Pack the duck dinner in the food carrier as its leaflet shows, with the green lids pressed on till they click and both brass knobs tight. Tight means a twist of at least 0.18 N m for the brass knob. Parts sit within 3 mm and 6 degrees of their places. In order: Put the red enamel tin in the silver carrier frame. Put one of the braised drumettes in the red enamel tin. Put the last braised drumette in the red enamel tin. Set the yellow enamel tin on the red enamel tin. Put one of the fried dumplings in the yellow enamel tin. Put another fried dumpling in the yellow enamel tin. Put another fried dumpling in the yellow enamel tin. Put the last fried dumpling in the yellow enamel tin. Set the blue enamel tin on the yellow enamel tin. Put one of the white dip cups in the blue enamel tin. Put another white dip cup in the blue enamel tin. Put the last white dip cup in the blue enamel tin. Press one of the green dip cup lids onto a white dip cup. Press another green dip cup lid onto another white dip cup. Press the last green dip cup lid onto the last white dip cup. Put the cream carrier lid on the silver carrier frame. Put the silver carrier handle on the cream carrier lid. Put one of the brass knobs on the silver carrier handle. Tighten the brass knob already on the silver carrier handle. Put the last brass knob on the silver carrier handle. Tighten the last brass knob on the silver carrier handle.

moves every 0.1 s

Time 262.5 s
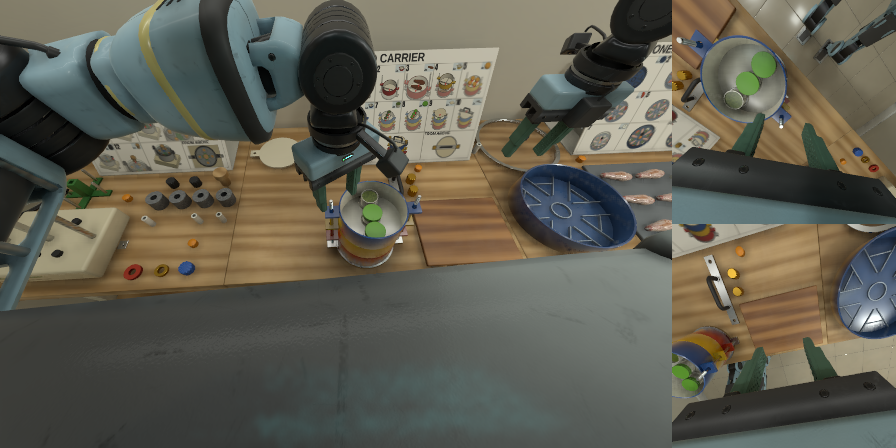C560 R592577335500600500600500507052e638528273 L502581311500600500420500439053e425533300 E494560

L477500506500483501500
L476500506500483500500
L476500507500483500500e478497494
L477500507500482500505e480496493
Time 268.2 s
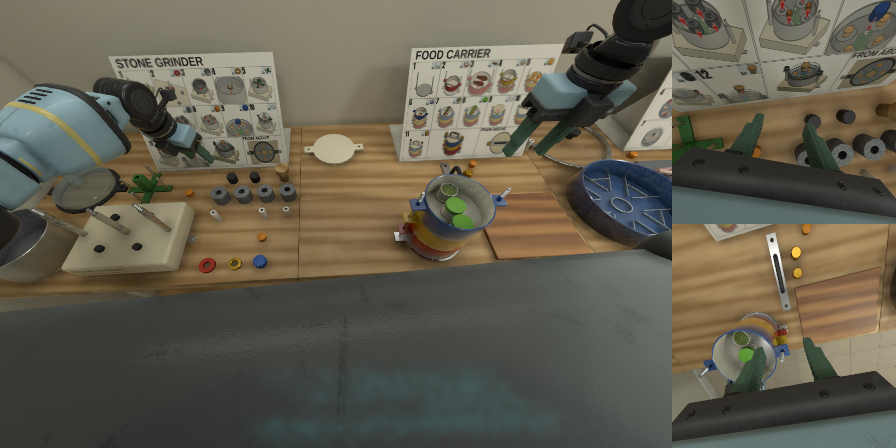C560 R592576334500600501600500507052e640528273 L406617372509596528596500472055e390554281 E494560

B500539500
B500540500
B500540500
B500539500
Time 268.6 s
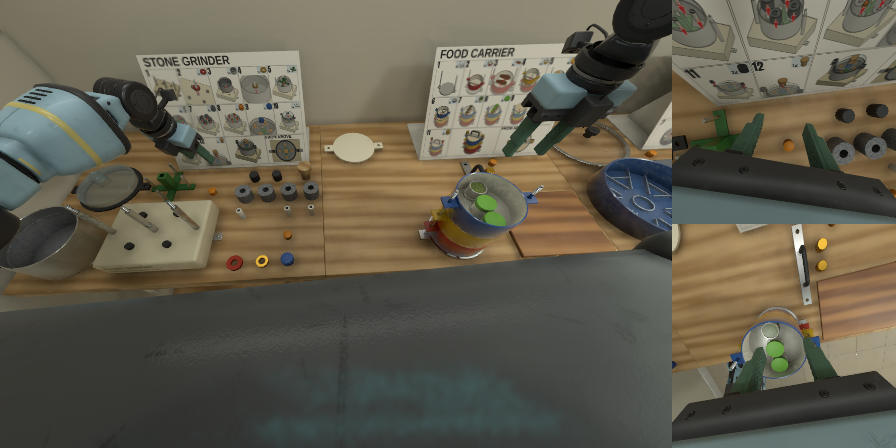C560 R592576334500600501600500507052e641528273 L406617372509596528596500472055e391554281 E494560

B500539500
B500538499
B500536499
B500535500
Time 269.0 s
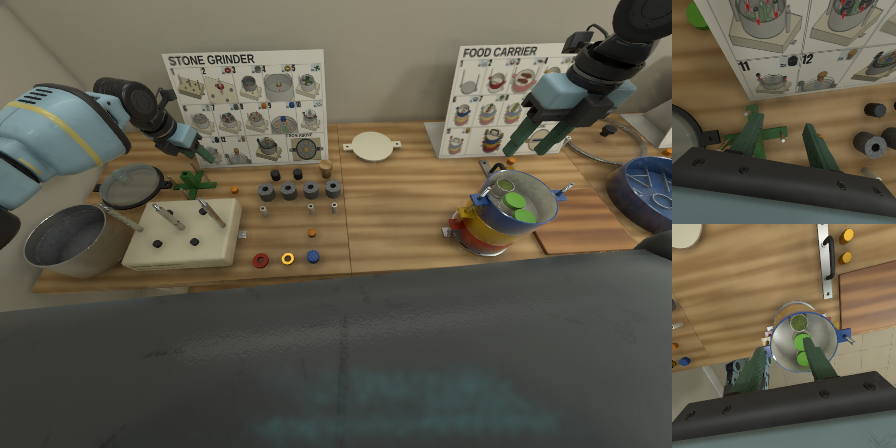C560 R592576334500600501600500507052e640528273 L406617372509596528596499472055e391554281 E494560

B500533500
B500531500
B500529500
B500528500
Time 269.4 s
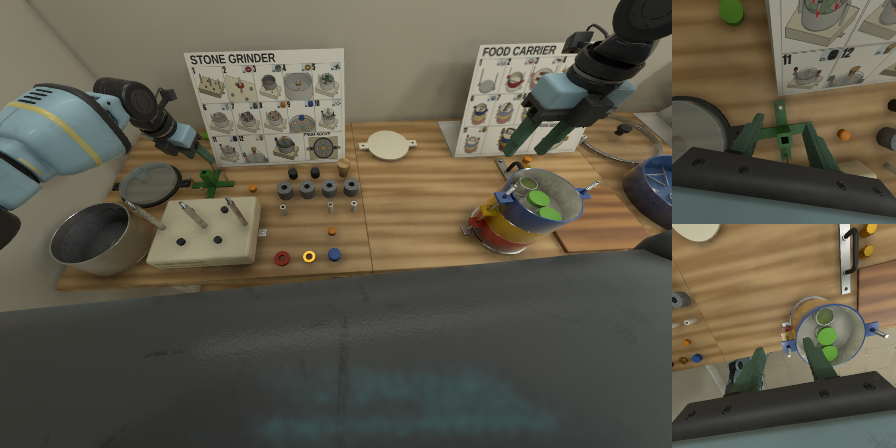C560 R592576334500600500600500507052e638528273 L406617372509596528596500472055e388554281 E494560

B500525500
B500523500
B500520500
B500517500
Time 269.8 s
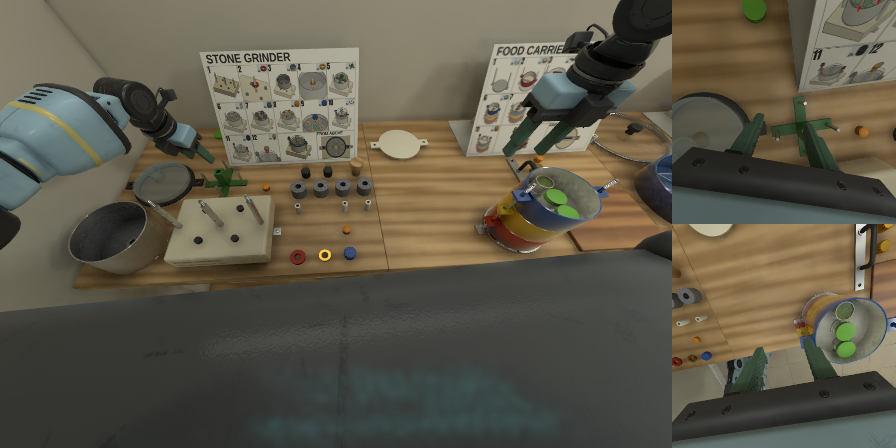C560 R592576334500600501600500507052e639528273 L406617372509596528596499472055e390554281 E494560

B500514500
B500511500
B500507500
B500504500
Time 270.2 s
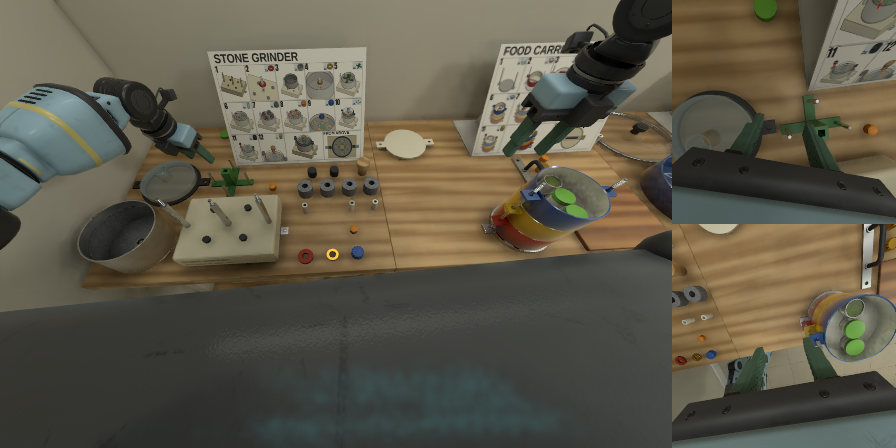C560 R592576334500600501600500507052e639528273 L406617372509596528596499472055e389554281 E494560

B502502500
B509502500
B522504500
B537506500
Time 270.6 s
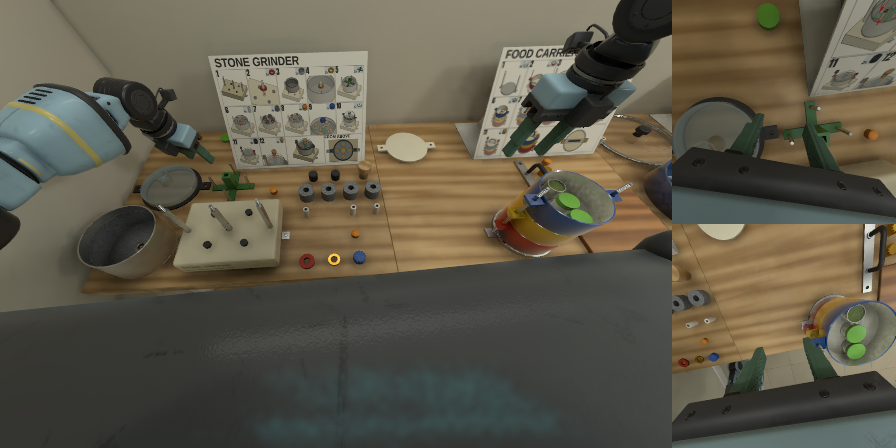C560 R592576335500600501600500507052e638528272 L406616372508596528596500472055e388554281 E494560

B549508500
B556510499
B558510499
B555509499
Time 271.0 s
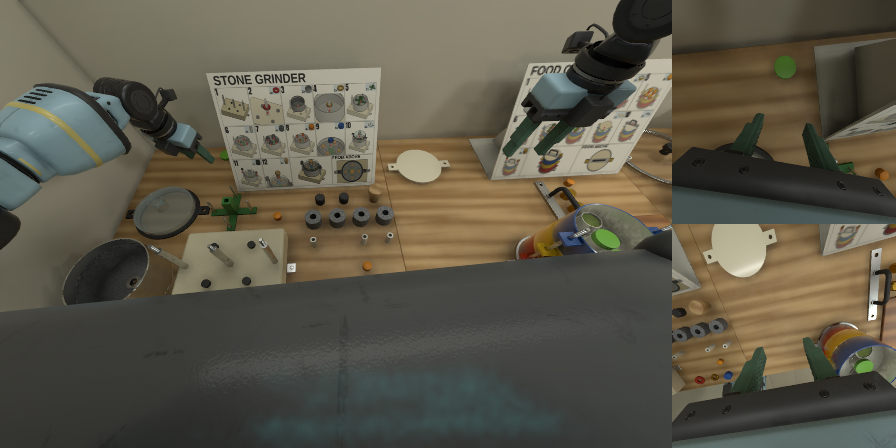C560 R592576334500600500600500507052e638528272 L406617372509596528596500472055e389554281 E494560

B548508500
B538507500
B524504500
B510502500
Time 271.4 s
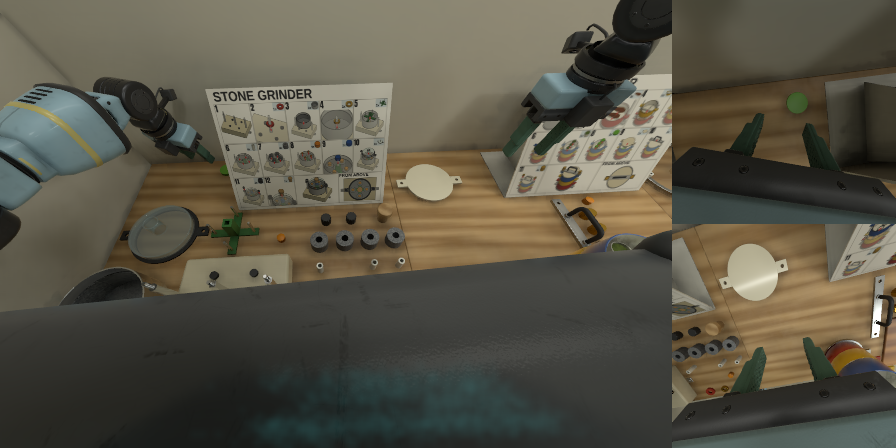C560 R592576334500600500600500507052e639527271 L406617371509596527596499472055e389553280 E494560

hold
hold
hold
hold
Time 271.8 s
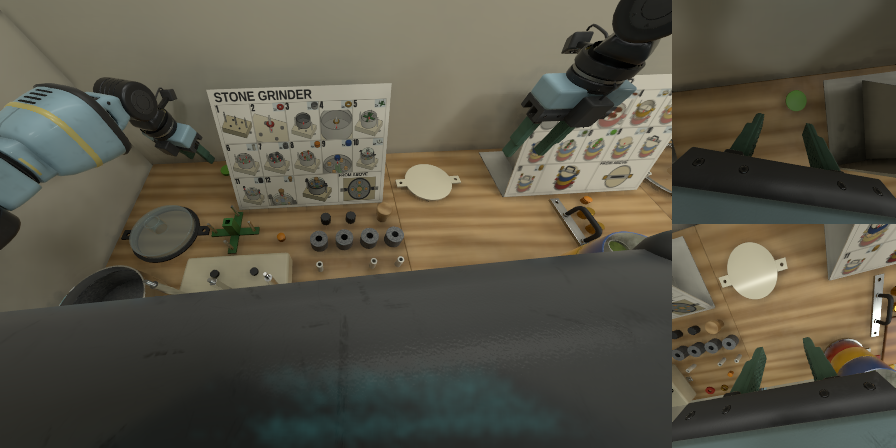C560 R592576334500600501600500507052e638528273 L406617372509596528596500472055e388554281 E494560

hold
hold
hold
hold
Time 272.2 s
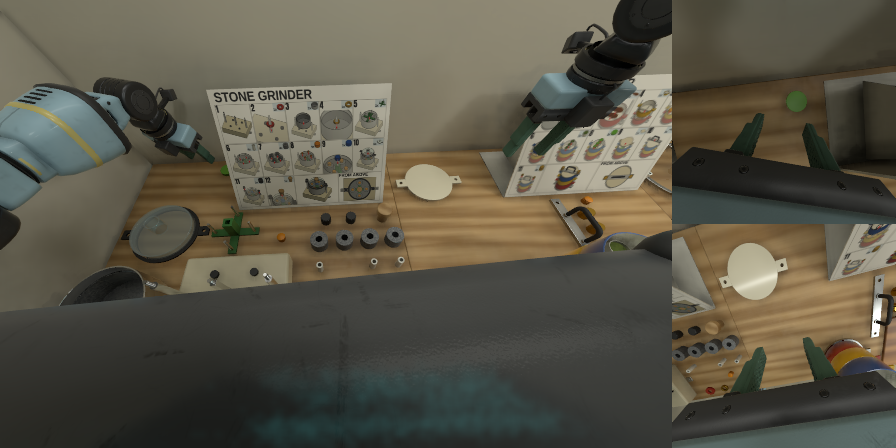C560 R592576334500600501600500507052e638528273 L406617372509596528596500472055e388554281 E494560

hold
L501501501
L502502501
L504504501
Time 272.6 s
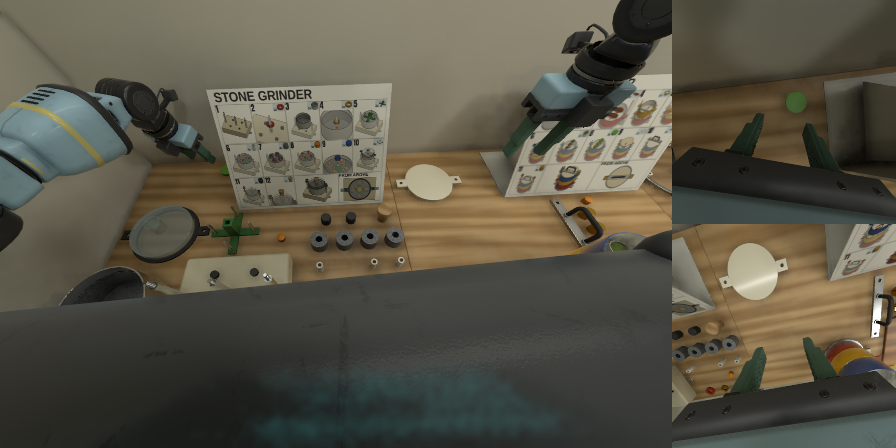C560 R592576334500600501600500507052e638528273 L406617372509596528596500472055e389554281 E494560

L504505502
L503505502
L503504502
L503504503
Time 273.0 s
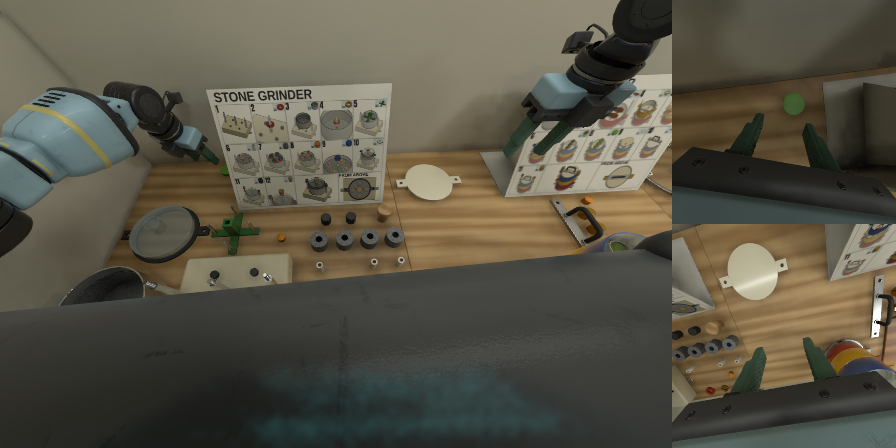C560 R592576334500600500600500507052e638528273 L408619373509596528596500472055e390555282 E494560

L503505503
L503505502
L503505502
L503505503
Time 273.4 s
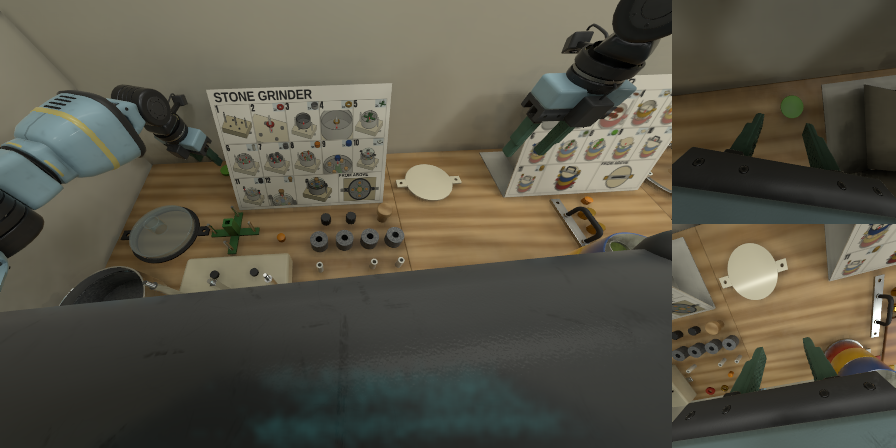C560 R592576334500600501600500507052e638528273 L409621374509596528596500472055e392556283 E494560

L502505503
L502504502
L502504502500499500500
L503504502
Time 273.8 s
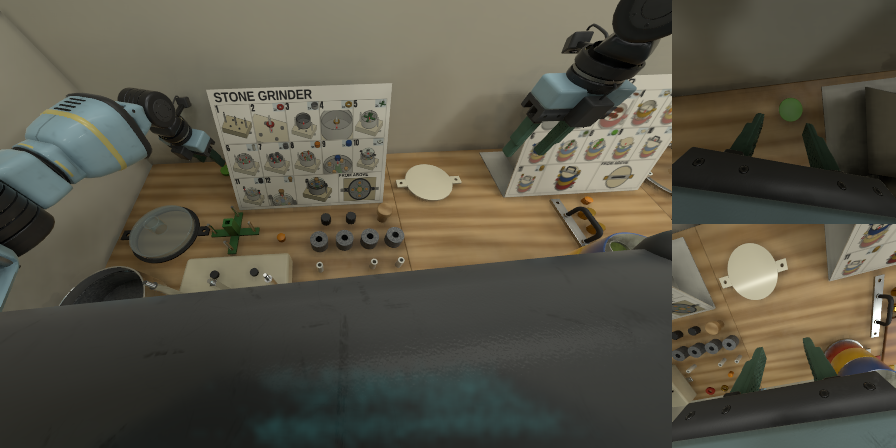C560 R592576334500600501600500507052e638528273 L410623375508596528596500473055e394557285 E494560

L503505502
L502505502
L502504503
L503504503
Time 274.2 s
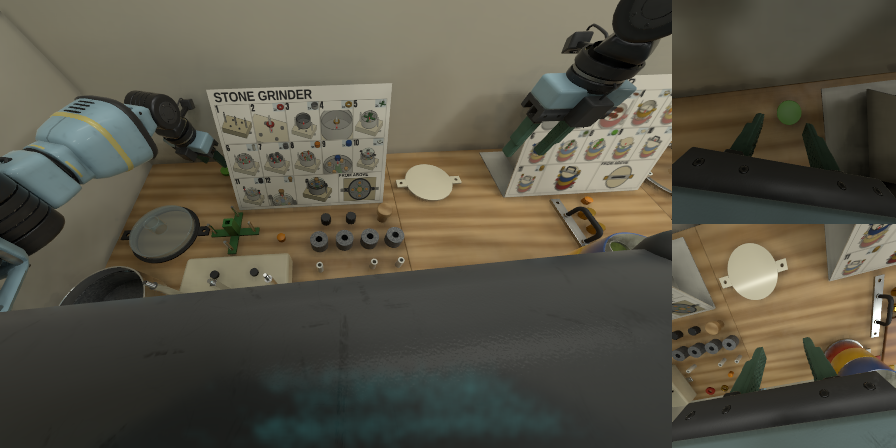C560 R592576334500600501600500507052e638528273 L411625376508596528596500473055e396558286 E494560

L503505502
L502505502
L502504502
L502504502
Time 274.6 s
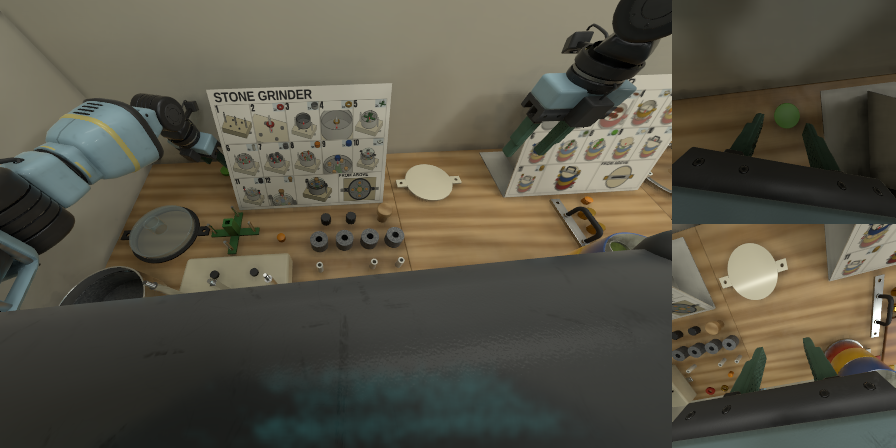C560 R592576334500600501600500507052e638528273 L412627377508596528596499473055e398559287 E494560

L502504502
L503504502
L503504502
L501505501
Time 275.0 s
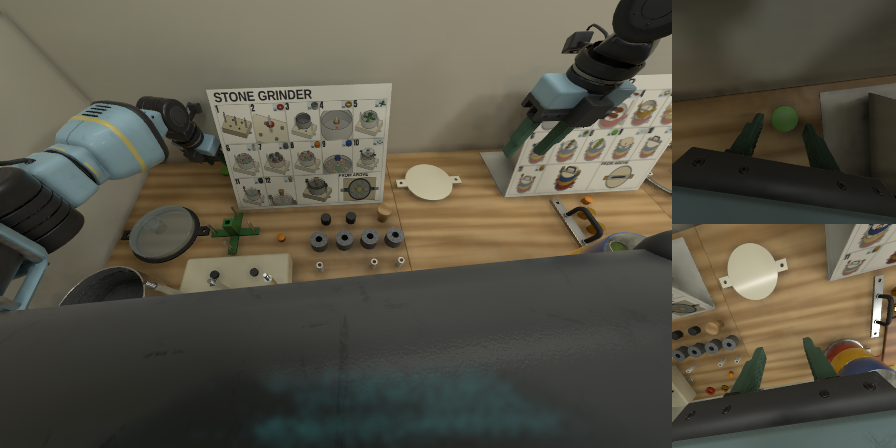C560 R592576334500600500600500507052e638528273 L413629378508596528596500473055e400560287 E494560

L501505502
L501505502
L502505502
L501506501
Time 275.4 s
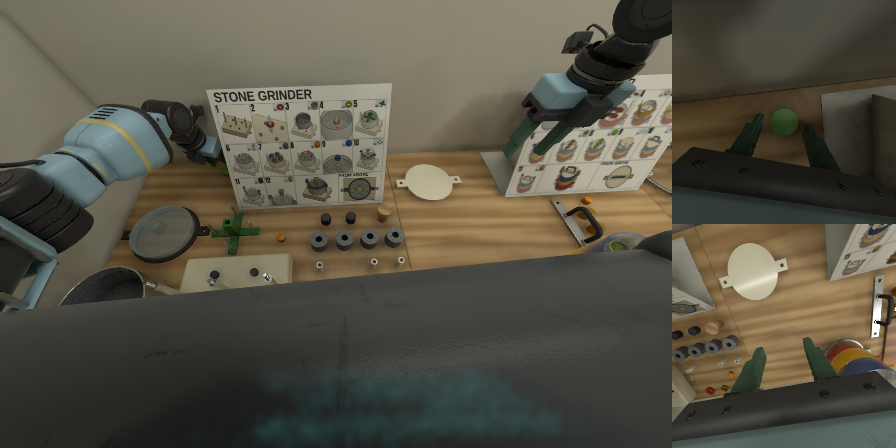C560 R592576334500600501600500507052e638528273 L414631378508596528596499473055e402561288 E494560

L501506502
L501505502
L502505502
L500505502
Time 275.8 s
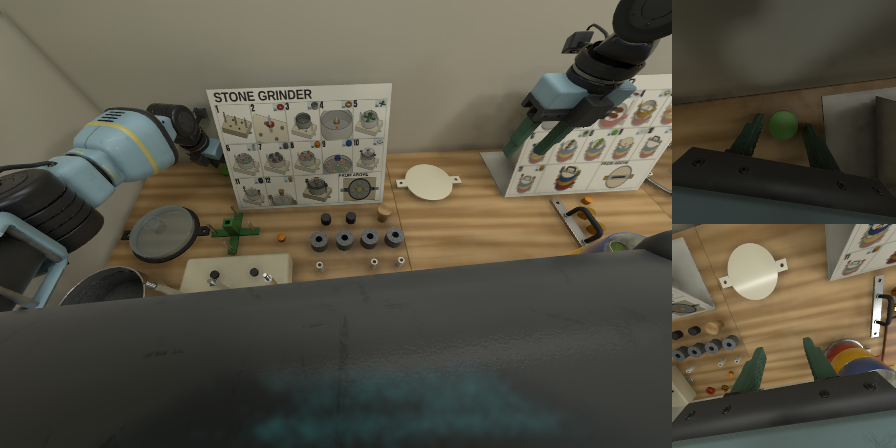C560 R592576334500600501600500507052e638528273 L414634379508596528596500473055e404562289 E494560

L500505501
hold
hold
hold
hold
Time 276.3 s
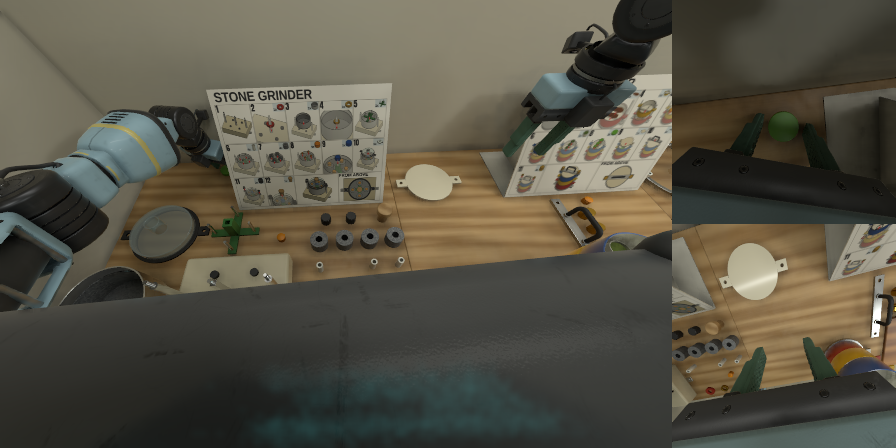C560 R592576334500600501600500507052e638528273 L414635379508596528596500473055e405563290 E494560

L500502500
L500503500
L501504500
L500504501
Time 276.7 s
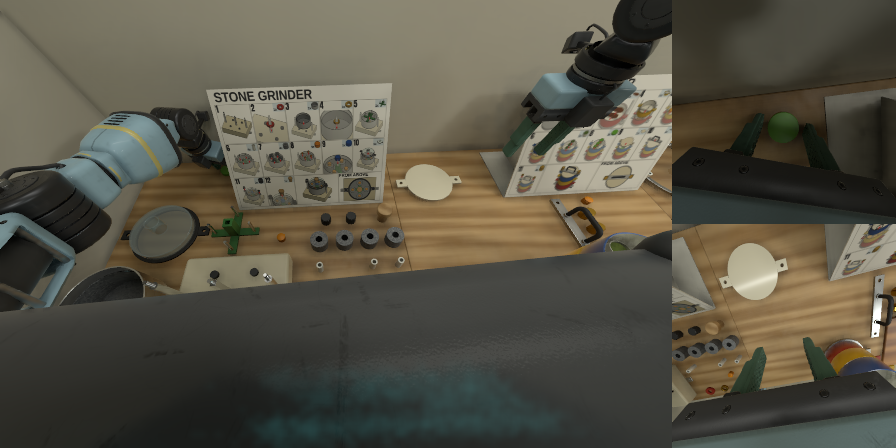C560 R592576334500600500600500507052e638528273 L414636379508596528596500473055e406564290 E494560

L500503500
L500502500
hold
hold
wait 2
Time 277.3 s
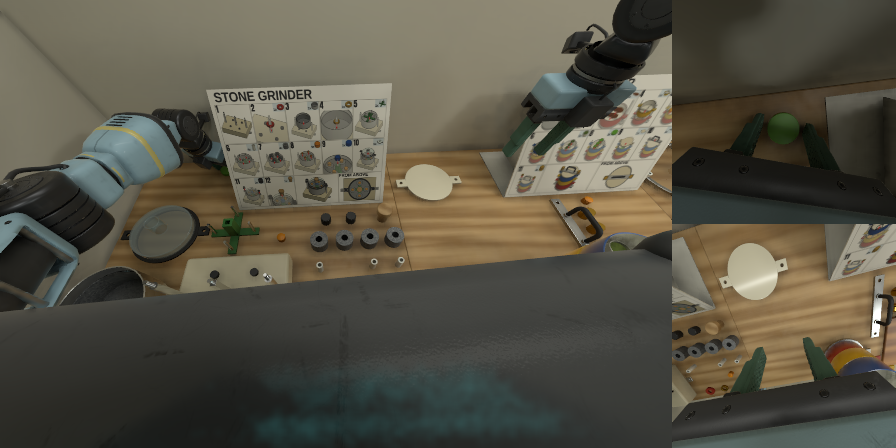C560 R592576334500600501600500507052e638528273 L414637380508596528596500473055e406564290 E494560

L500501499500500500460
L500501500500500500460
L501501500500500500460
L501501500500500500490
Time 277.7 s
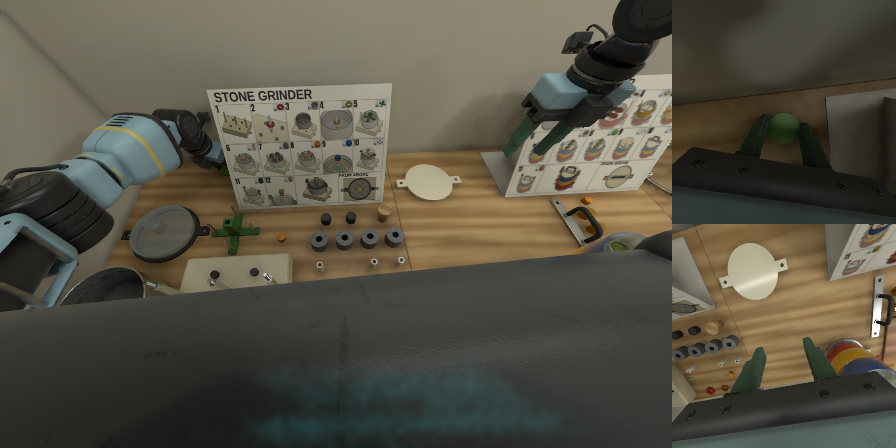C560 R592576334500600501600500507052e638528273 L414637380508596528596500473041e406564290 E494560

L500501500500500500490
L500501500500500500490
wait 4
L500497499
L499492498
L497485497
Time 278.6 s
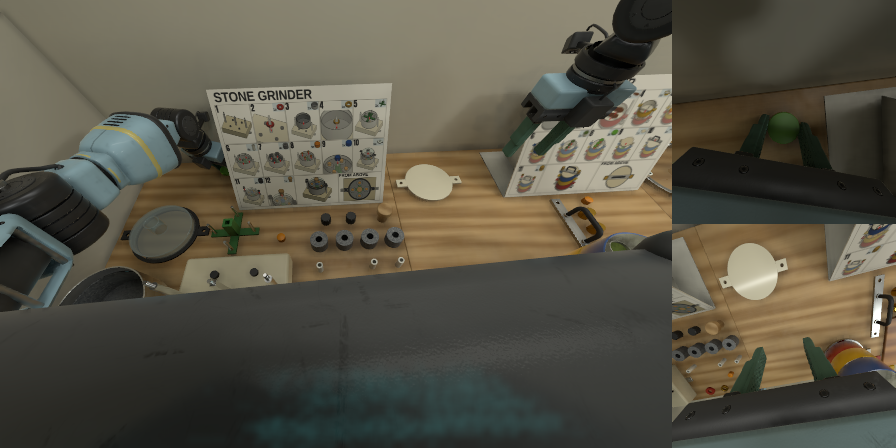C560 R592576334500600500600500507052e638528273 L414635379508596528596500473041e404563289 E494560

L496481495
L493479493e481486493
L492479492
L490480491
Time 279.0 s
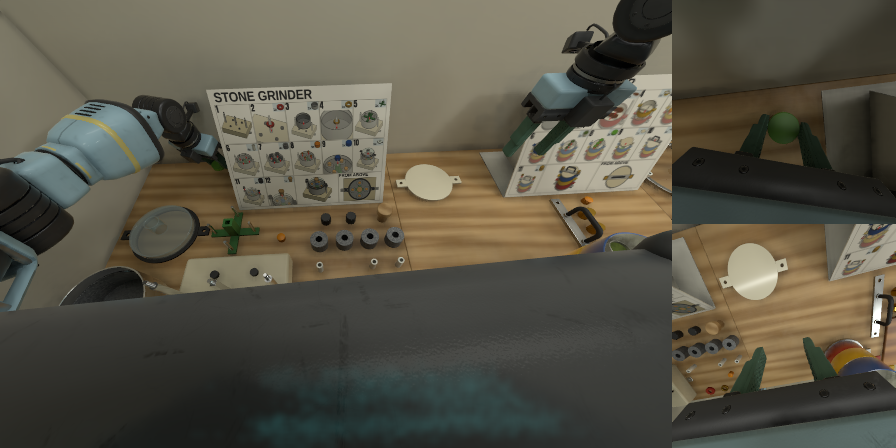C560 R592576334500600501600500507052e638528273 L412627376508596528596500473041e397558286 E494560

L489481490
L488481490
L488482491
L490487493
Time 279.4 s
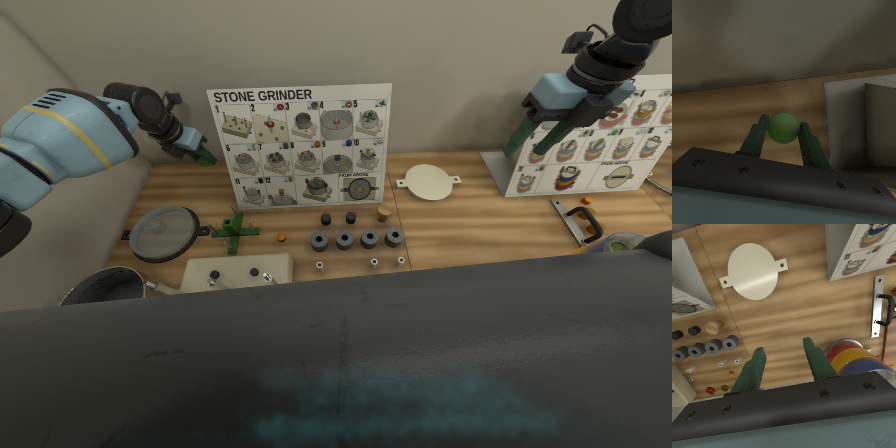C560 R592576334500600501600500507052e638528273 L407619373508596528596500473041e389555281 E494560

L493492495
L497496498
hold
L500500500
